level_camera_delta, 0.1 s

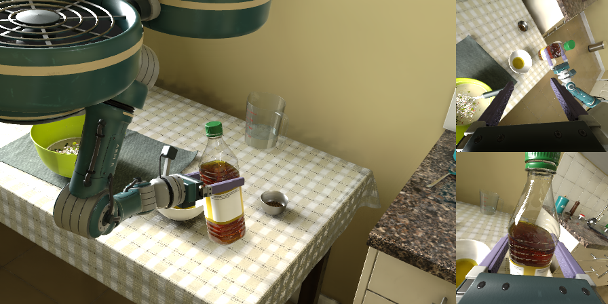R 68 729 1096, 76 14 64, 65 -26 -72, 76. L -169 557 1253, 49 82 -31, 34 -51 -79, 80. Camera 924, 5 52 85, 100 -10 0

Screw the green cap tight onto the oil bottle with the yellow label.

R510500483511512509490 L501500501500500500500
